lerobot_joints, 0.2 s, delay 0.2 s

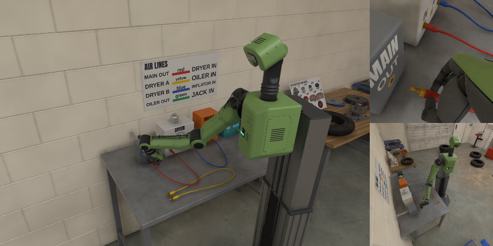R joints 27 26 60 -104 156, 477 -467 35, 30 -19 -93, -93 -26 -25, 3, tips 19 34 106, 18 58 109, 7 45 63, -10 43 55. Torso joints 832. Base. Camera 565 877 986, -19 -87 -45, -98 21 0
{"j1.pos": 27.4, "j2.pos": 25.6, "j3.pos": 60.1, "j4.pos": -104.1, "j5.pos": 155.7, "grip.pos": 3, "thumb_x.pos": 18.6, "thumb_y.pos": 34.0, "thumb_z.pos": 106.0, "index_x.pos": 18.2, "index_y.pos": 57.9, "index_z.pos": 109.0, "middle_x.pos": 6.5, "middle_y.pos": 45.5, "middle_z.pos": 62.7, "ring_x.pos": -10.0, "ring_y.pos": 43.2, "ring_z.pos": 55.2, "t1.pos": 832.0, "forward.pos": 0.0, "left.pos": 0.0, "turn_left.pos": 0.0}

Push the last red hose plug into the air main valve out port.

{"j1.pos": 31.8, "j2.pos": 27.1, "j3.pos": 51.5, "j4.pos": -99.8, "j5.pos": 153.1, "grip.pos": 0, "thumb_x.pos": 19.2, "thumb_y.pos": 43.5, "thumb_z.pos": 101.0, "index_x.pos": 19.8, "index_y.pos": 48.5, "index_z.pos": 104.3, "middle_x.pos": 6.6, "middle_y.pos": 45.5, "middle_z.pos": 62.8, "ring_x.pos": -10.0, "ring_y.pos": 43.0, "ring_z.pos": 55.4, "t1.pos": 832.0, "forward.pos": 0.0, "left.pos": 0.0, "turn_left.pos": 0.0}
